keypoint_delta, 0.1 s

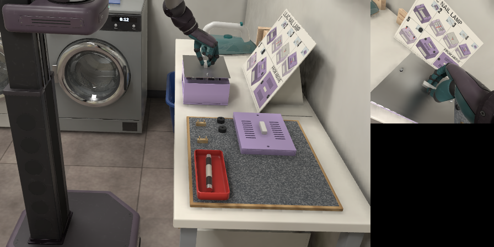R 102 562 1419, 4 100 1, 100 -4 4, 6, tips 15 37 124, 23 58 125, 5 58 125, -10 43 56, -21 37 54. Base. Camera 685, 3 50 86, 100 -5 0

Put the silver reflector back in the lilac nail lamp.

R500504500507499500495500500t501526488i498489496m500487494r500500500l501500500 B500500500
